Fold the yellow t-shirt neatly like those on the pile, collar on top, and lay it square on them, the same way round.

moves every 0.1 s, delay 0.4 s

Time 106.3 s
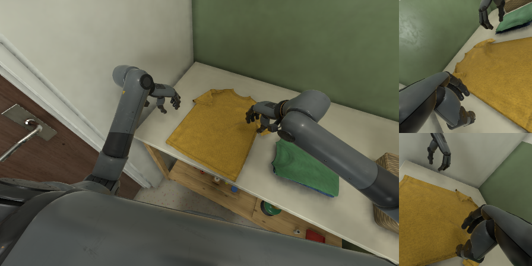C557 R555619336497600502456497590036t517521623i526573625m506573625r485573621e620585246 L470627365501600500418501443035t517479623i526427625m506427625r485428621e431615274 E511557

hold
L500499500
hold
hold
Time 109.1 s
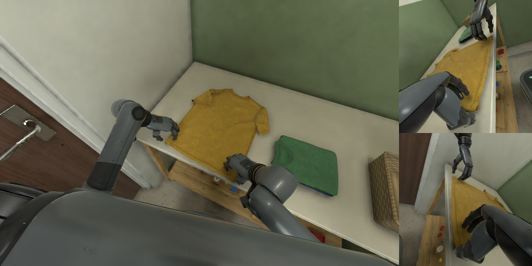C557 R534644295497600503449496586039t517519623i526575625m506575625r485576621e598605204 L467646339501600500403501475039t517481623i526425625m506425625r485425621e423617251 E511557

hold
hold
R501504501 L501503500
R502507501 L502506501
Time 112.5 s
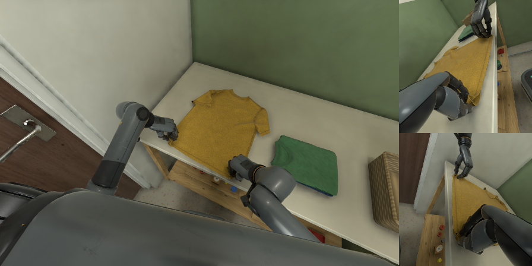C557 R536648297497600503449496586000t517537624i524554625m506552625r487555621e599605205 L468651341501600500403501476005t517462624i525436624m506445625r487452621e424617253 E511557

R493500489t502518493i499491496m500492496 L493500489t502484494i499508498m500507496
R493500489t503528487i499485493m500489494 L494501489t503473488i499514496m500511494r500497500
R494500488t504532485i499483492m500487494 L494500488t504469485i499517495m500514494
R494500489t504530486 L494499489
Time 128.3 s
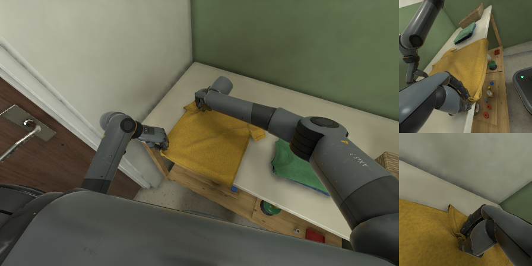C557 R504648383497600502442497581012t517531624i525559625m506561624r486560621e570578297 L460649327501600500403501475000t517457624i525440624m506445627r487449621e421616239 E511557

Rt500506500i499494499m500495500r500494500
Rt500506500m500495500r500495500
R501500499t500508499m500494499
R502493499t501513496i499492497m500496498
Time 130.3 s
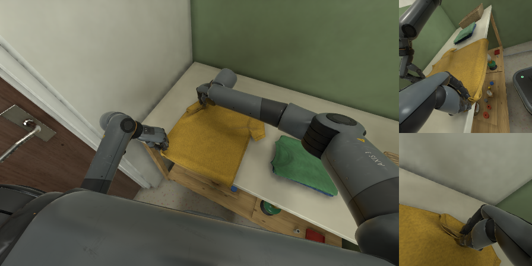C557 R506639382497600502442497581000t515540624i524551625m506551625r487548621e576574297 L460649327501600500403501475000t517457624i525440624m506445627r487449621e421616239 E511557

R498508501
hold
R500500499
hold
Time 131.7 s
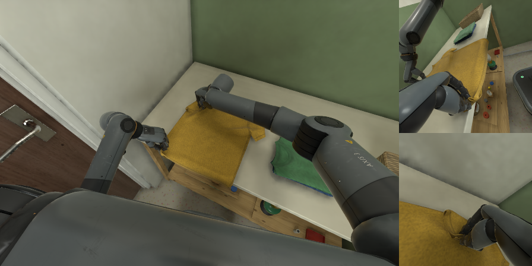C557 R504645383497600502442497581000t515540624i524552625m506552624r487550621e572577297 L460649327501600500403501475000t517457624i525440624m506445627r487449621e421616239 E511557

Rt500501500i500501500m500500501
Rm500499500
hold
hold
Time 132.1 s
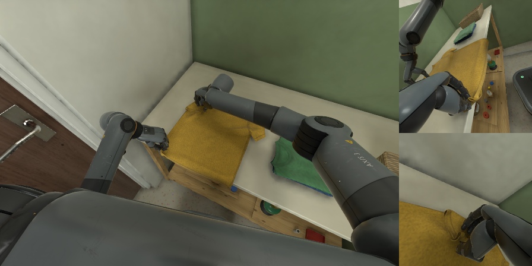C557 R504645383497600502442497581034t517521624i526571625m506572624r485571621e572577297 L460649327501600500403501475000t517457624i525440624m506445627r487449621e421616239 E511557

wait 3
R498495500
R496487500e502492503
R494482499
R494482499
R495486500
hold
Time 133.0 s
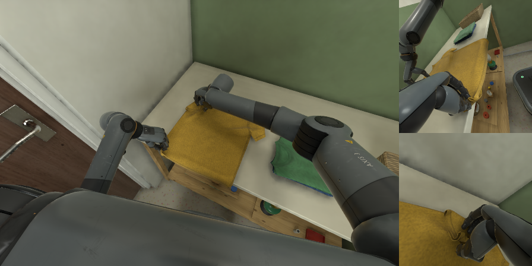C557 R504644383497600502442497581034t517521624i526572625m506572625r485572621e572577297 L460649327501600500403501475000t517457624i525440624m506445627r487449621e421616238 E511557

hold
R501500499500499500500
R505501498500494500500
R509503497500489500500
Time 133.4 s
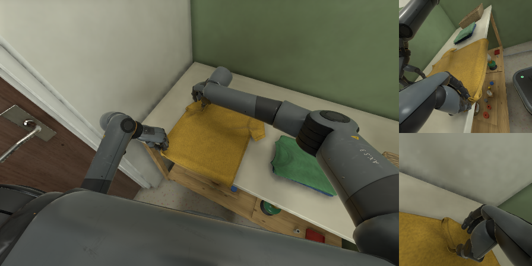C557 R501637383497600502442497581034t517521624i526572625m506572625r485573621e573573299 L460649327501600500403501475000t517457624i525440624m506445627r487449621e421616239 E511557

R511504497500486500500
R511504497500487500500
R507509498500492500500
R503515500
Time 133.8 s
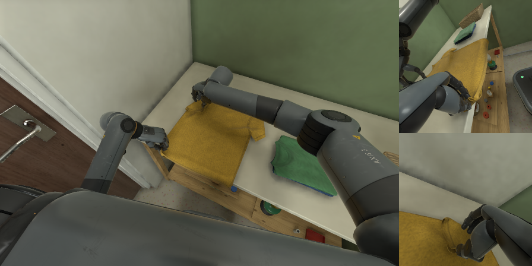C557 R502637383497600502439497579034t517521624i526572625m506572625r485573621e574573298 L460649327501600500403501475000t517457624i525440624m506445627r487449621e421616238 E511557

R500517500
R499516500
R500510500
hold
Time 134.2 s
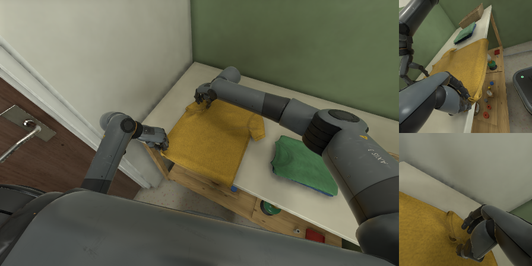C557 R507640382497600502426496567034t517521624i526572625m506572625r485573621e576573298 L460649327501600500403501475000t517457624i525440624m506445627r487449621e421616238 E511557

hold
Rt500503500i500498500m500497500r500496500
Rt500505500i500495500m500495500r501494500
Rt500505500m500495500
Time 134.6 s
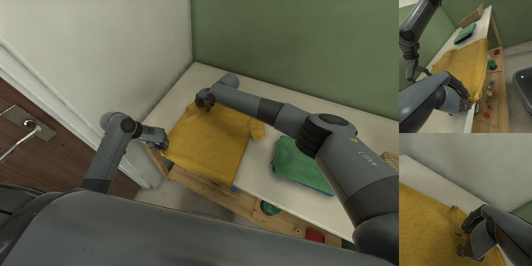C557 R507646382497600501426497567034t517521624i526572625m506572625r485573621e573575298 L460649327501600500403501475000t517457624i525440624m506445627r487449621e421616238 E511557

Rt500505500i500495500m500495500r501494500
Rt500504500i500495500m500495500r501494500
Rt500504500i500495500m500495500r501494499
Rt500504500i500495500m500495500r501494499
Rt500504500i500495500m500495500r501494500
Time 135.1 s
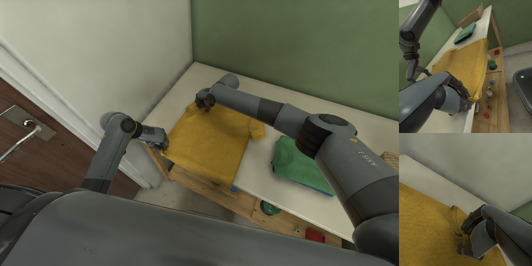C557 R507646382497600501426497567026t517525624i525568625m506568625r486567621e573575298 L460649327501600500403501475000t517457624i525440624m506445627r487449621e421616238 E511557

Rt500504500i500495500m500495500
Rt500505500i500495500m500495500r500495500
Rt500505500i500495500m500495500r501494500
Rt500505500i499495500m500494500r501494500
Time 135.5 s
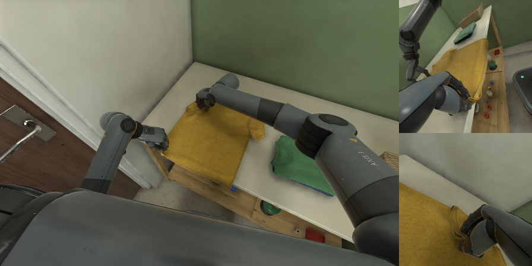C557 R507646382497600501426497567015t517530624i525562625m506562625r486561621e573575298 L460649327501600500403501475000t517457624i525440624m506445627r487449621e421616238 E511557

Rt500505500i499494500m500494500r500495500
Rt500505500i499494500m500494500r500495500
Rt500506500i499494499m500494500
Rt500508499m500495499
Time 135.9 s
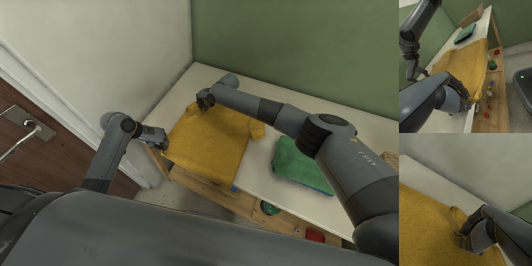C557 R507646382497600501426497567006t517534624i524557625m506557625r487555621e573575298 L460649327501600500403501475000t517457624i525440624m506445627r487449621e421616238 E511557

Rt501510497i499493498m500495498
Rt502522492i499487495m500492495
Rt504532486i498481492m500489494
Rt505534484i498480490m500488493
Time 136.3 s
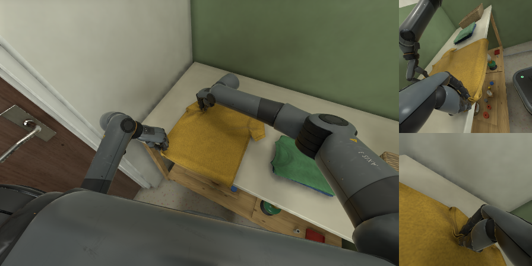C557 R507646382497600501426497567000t517537625i524552625m506551626r487548621e573575298 L460649327501600500403501475000t517457624i525440624m506445627r487449621e421616238 E511557

Ri498480491
hold
R501495499t505533485
R504487499
R506482499e512489502
R507480499
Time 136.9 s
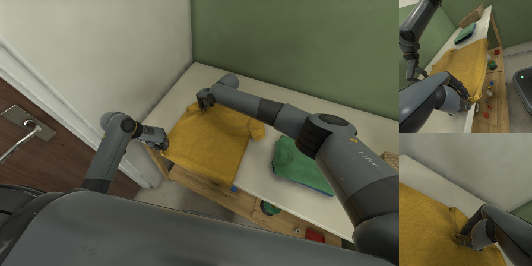C557 R507646382497600501426497567000t516538625i524551625m506551626r487547621e573575298 L460649327501600500403501475000t517457624i525440624m506445627r487449621e421616238 E511557

R505485499
R502493500
hold
hold
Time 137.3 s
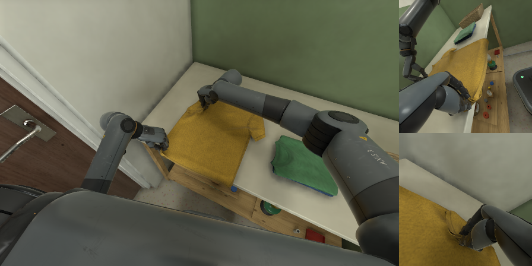C557 R508640381497600502426497567000t516538625i524551625m506551626r487547621e576573298 L460649327501600500403501475000t517457624i525440624m506445627r487449621e421616239 E511557

hold
hold
hold
hold
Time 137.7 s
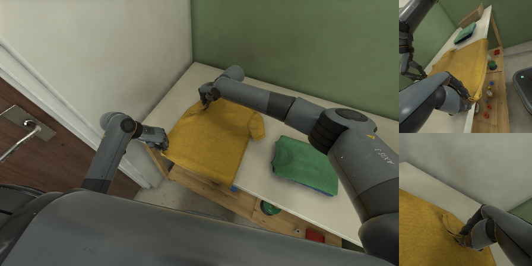C557 R509638381497600501426497567000t516538625i524551625m506551626r487547621e579571298 L460649327501600500403501475000t517457624i525440624m506445627r487449621e421616239 E511557

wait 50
R504497499 L502493499
R508493499 L504485498
R510492499 L505482498
R510492499 L507483497
R511492498 L510485495500501500500
R513493498 L513487492500502500500
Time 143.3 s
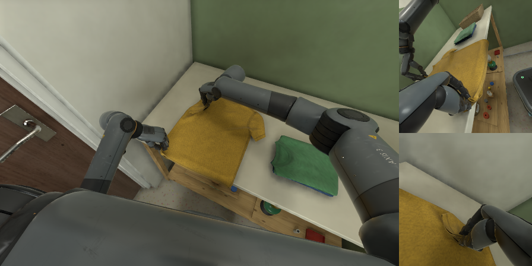C557 R511637381497600501426497567000t516538625i524551625m506551626r487547621e580571298 L461647327501600500403501475000t517457624i525440624m506445627r487449621e421616238 E511557

R514493497 L515488491500502500500
R513493497 L515489492500502500500
R508496498 L509493495
hold
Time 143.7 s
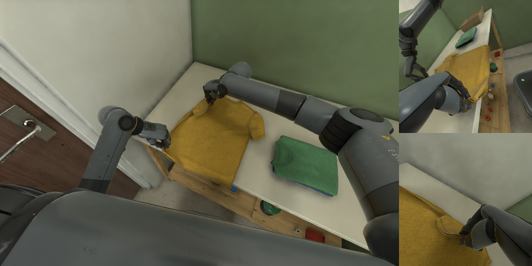C557 R515633381497600502426497567000t516538625i524551625m506551626r487547621e584569297 L464640325501600500403501476000t517457624i525440624m506445627r487449621e421616239 E511557

hold
hold
hold
hold
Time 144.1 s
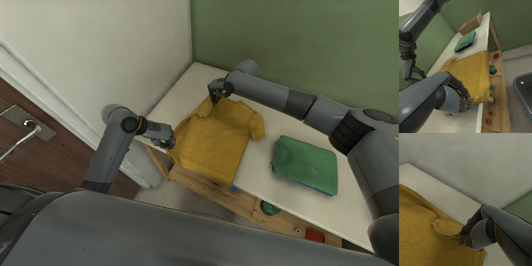C557 R520631380497600502426496567000t516538625i524551625m506551626r487547621e588568295 L469636323500600500402500478000t517457624i525440624m506445627r487449621e421616240 E511557

hold
hold
L500500500
hold
